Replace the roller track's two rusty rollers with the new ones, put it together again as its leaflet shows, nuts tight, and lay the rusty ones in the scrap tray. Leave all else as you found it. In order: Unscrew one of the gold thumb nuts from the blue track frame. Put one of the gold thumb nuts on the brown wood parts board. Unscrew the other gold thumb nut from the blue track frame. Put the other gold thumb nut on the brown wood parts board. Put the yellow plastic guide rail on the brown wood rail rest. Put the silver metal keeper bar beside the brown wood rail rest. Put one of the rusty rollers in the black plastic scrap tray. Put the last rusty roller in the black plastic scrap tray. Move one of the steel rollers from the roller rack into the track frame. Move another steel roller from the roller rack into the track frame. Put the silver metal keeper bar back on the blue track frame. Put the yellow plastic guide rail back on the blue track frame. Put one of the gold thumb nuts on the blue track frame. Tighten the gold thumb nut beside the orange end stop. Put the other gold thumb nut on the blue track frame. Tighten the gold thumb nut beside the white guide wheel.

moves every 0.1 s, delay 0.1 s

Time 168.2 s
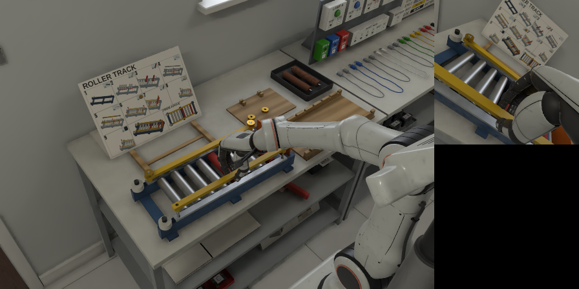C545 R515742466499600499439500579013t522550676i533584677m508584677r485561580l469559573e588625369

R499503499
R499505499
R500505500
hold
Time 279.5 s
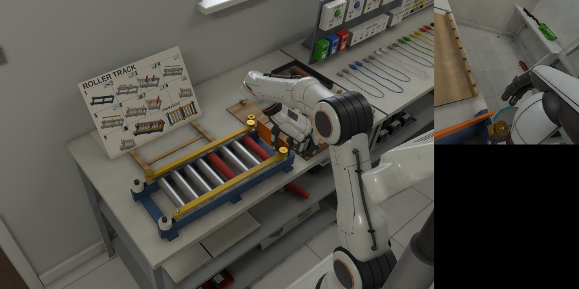C545 R565746495500600499598499478076t524516677i534613678m509613678r486558593l469556585e569639413

R523499467t497504500
R535499489
R531499517t498502500
R510500519
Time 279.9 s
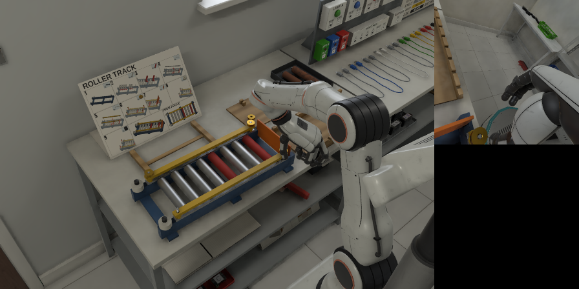C545 R573746488500600500598500479072t522520677i533613678m509613678r486558593l469556585e573634404

R489500502
R477500499501500499500t505496500
R476500509t505492501
R486500521t506491501
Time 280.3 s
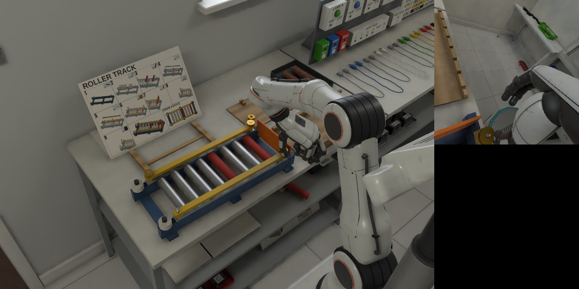C545 R569746490500600500598500479066t517526676i533613678m509613678r486558593l469556585e572635407

R498499526t509492501
R495500509500500500500t510498500
R484500484t506503500
R495499468t499504500
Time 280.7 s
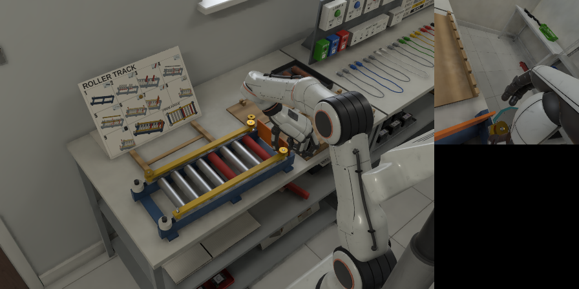C545 R565746496500600499598499479076t525515677i534613678m509613678r486558593l469556585e569639413

R522499466t496504500
R535500488
R531500516t497503500
R512500518499500500500
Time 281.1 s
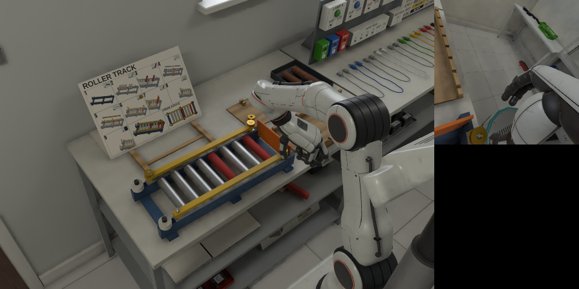C545 R573746487500600501598500479073t522519677i533613678m509613678r486558593l469556585e573634404

R493499501t501500500
R480498495t503497500
R476499502t503494500
R481500513t503493500
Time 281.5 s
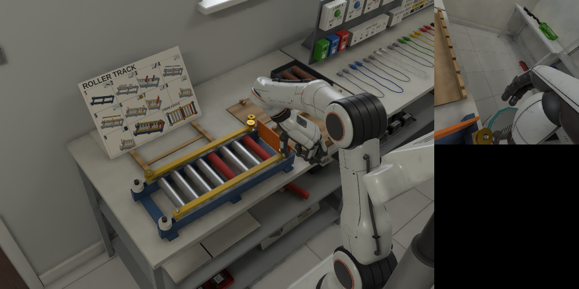C545 R570746489500600500598500480068t519524676i533613678m509613678r486558593l469556585e573635406

R488501520500499500500t503499500i500498500m500498500
R489501518i500499500m500499500
R487500510t504513499i500496499m500496499r500500498l501500498
R485499505t502520498i499492499m500493498r500500496l501501496
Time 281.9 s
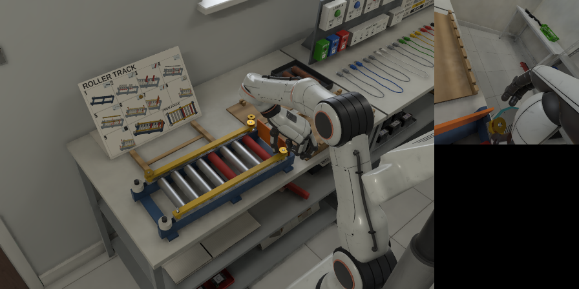C545 R564746496500600499598500480069t521521676i533612678m509612678r486558593l469556585e569639412

R486499502t501524497i499489499m500489498r500500496
R491498501t499496501i500501501m500501501r500499502l500499502
R497499500t499493502i501499501m500499502l500499503
Rt499495502i501495501m500495502
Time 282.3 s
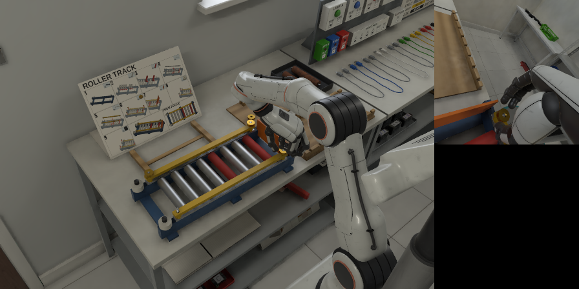C545 R559746497500600500598500480049t522536675i533605678m509606677r486557592l470555583e566641414

Rt500507501i500488500m500489500
Rt500504500i500494500m500489500
Rt500504500i500494500m500495500
Rt500505499i500496499m500498499
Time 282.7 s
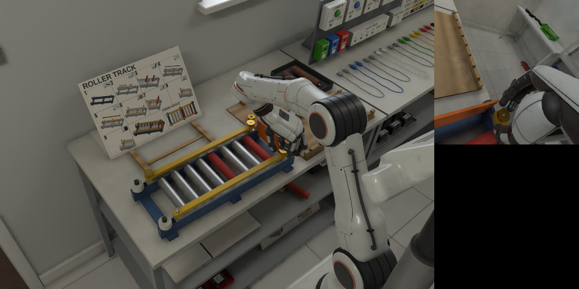C545 R559746497500600500598500480037t521537677i533596678m509595678r486557593l469555584e566641414

Rt501517496i499491498m500494497r500501497l501501497
Rt500501500i500499500m500499500r500500501l501500500
Rt500503499i500498500m500497500r500500499l501500499
R501499499500501500500t501509498i500495499m500495499r500501497l500500497
R501499500500502500500t502523493i499487497m499488496r500500496l501500496
